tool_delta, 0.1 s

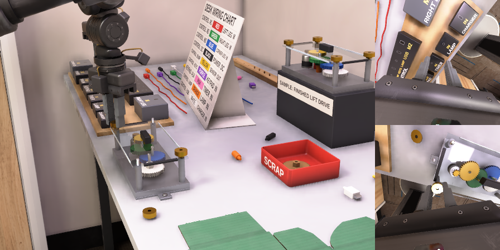R -179 383 1081, 0 100 0, 75 0 -66, 24. L -240 318 1391, 0 100 0, -81 0 -59, 35. Base. Camera 1272, -1 35 94, 100 3 0

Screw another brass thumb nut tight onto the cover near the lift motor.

R500501501500500503493 L500500500 B500500500
